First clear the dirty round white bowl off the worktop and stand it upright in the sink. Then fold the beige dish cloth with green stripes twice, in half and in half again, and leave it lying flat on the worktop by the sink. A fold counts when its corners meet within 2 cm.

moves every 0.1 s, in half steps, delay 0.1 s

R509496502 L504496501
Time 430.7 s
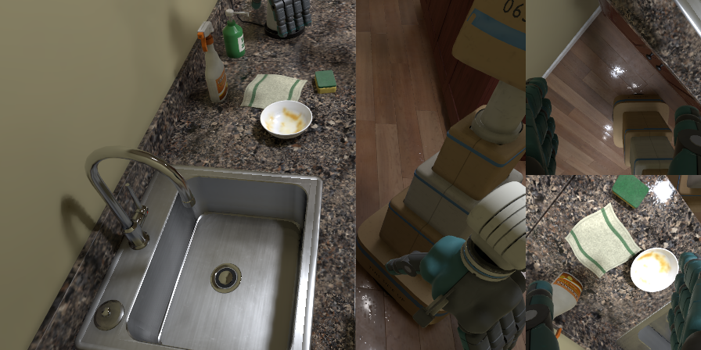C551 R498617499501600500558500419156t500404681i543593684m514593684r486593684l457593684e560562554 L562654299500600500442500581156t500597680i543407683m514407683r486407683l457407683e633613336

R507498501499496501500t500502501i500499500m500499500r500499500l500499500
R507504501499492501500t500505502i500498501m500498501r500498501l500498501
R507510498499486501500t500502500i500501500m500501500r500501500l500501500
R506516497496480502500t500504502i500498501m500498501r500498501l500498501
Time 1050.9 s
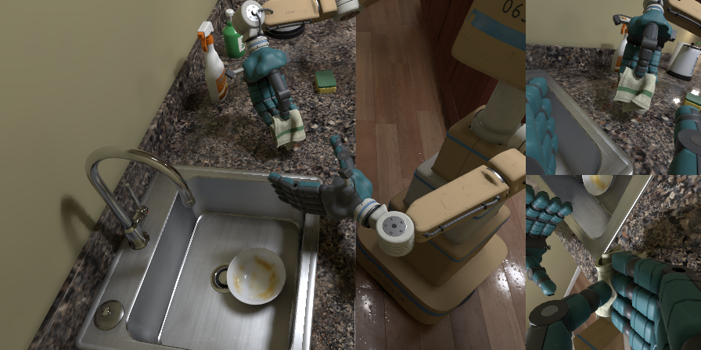C551 R499662441530576442466565568000t500484679i543509683m514509683r486509683l457509683e554621519 L515665391442511581578477558156t500597680i543407683m514407683r486407683l457407683e627629365

hold
hold
hold
hold
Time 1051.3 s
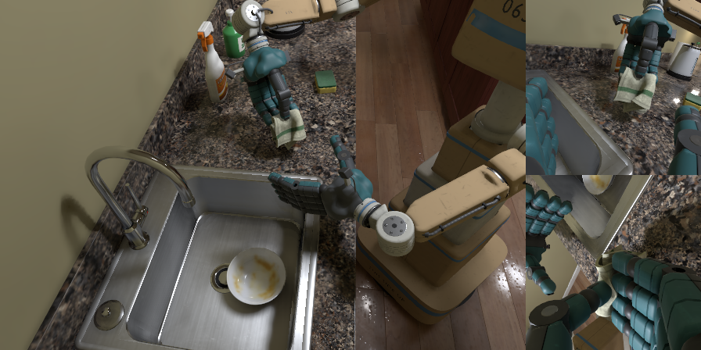C551 R499662442530576442465565568000t500484679i543509683m514509683r486509683l457509683e554621518 L515665391443511581578477558156t500597680i543407683m514407683r486407683l457407683e627629365

R507496495496500499500
R511496491493500496500
R512498490490500496500
R514500488486500495500
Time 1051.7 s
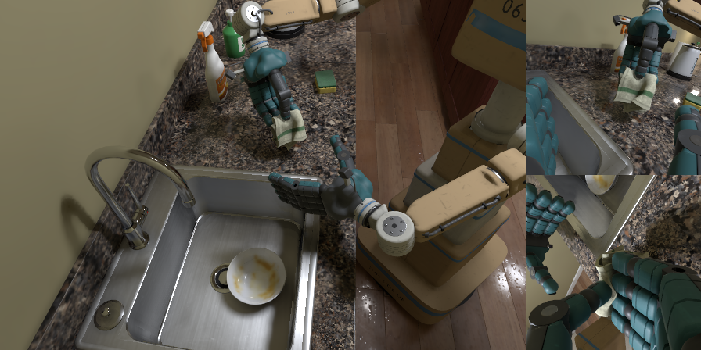C551 R500662440531573440467568565000t500484679i543509683m514509683r486509683l457509683e554622518 L515665391443511581578477558156t500597680i543407683m514407683r486407683l457407683e627629365

R515500487483500492500
R515502489481500491500
R512504492480500489500
R511508497480500489500
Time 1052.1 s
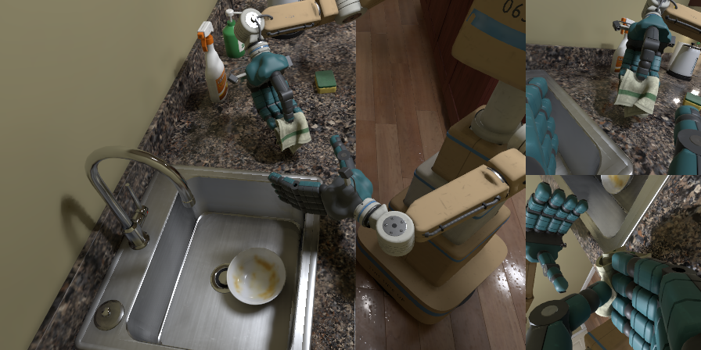C551 R502663438535565432470576558000t500484679i543509683m514509683r486509683l457509683e555624518 L515665391443511581578477558156t500597680i543407683m514407683r486407683l457407683e627629365

R510508501481500491500
R507510504483500492500
R505514510
R501516517497500497500
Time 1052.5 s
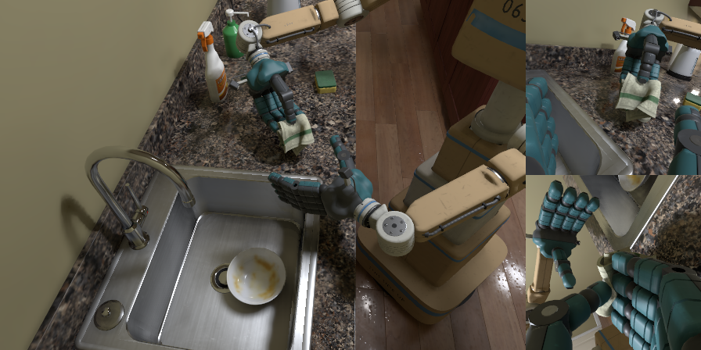C551 R504665438539552424476586546000t500484679i543509683m514509683r486509683l457509683e556625517 L515665391442511581578477558156t500597680i543407683m514407683r486407683l457407683e627629365

R498518523499500499500
R495520526
R494520524
R491520522501500501500
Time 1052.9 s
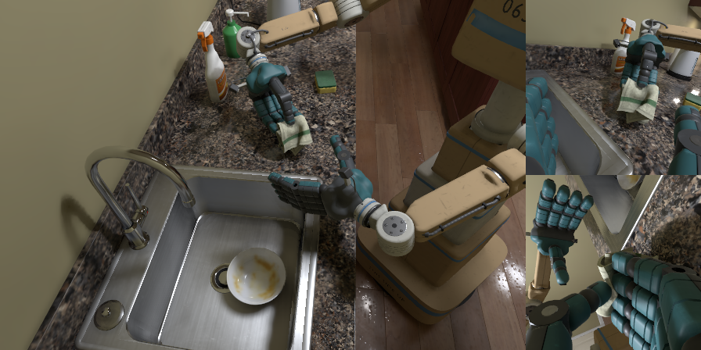C551 R503670442540549423478587544000t500484679i543509683m514509683r486509683l457509683e556625517 L515665391442511581578477558156t500597680i543407683m514407683r486407683l457407683e627629365

R491516519503500503500
R492514520506500503500
R492512523506500503500
R491512522506500503500
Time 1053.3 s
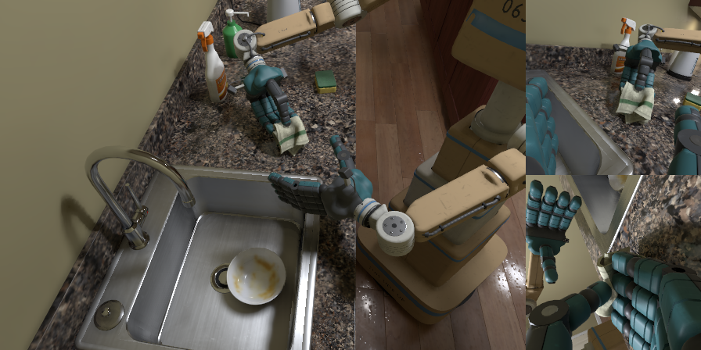C551 R500675447540551424477586545000t500484679i543509683m514509683r486509683l457509683e554624515 L515665391442511581578477558156t500597680i543407683m514407683r486407683l457407683e627629365

R489512520509502505500
R489512520512500508500
R491512522512500508500
R494510521513500507500
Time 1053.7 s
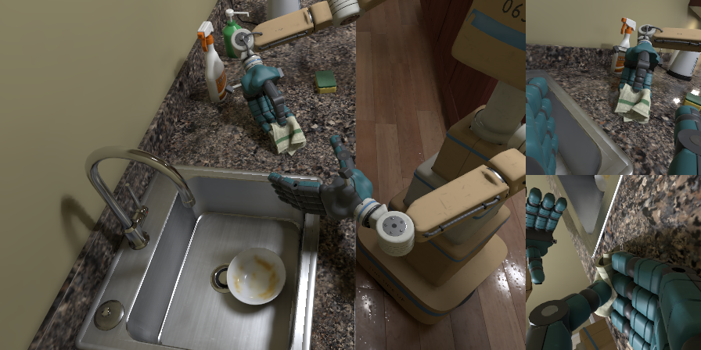C551 R497679452538557427474582550000t500484679i543509683m514509683r486509683l457509683e553623514 L515665391442511581578477558156t500597680i543407683m514407683r486407683l457407683e627629365

R495510520513500507500
R496510516512500508500
R499508513510500507500
R503504508507500504500
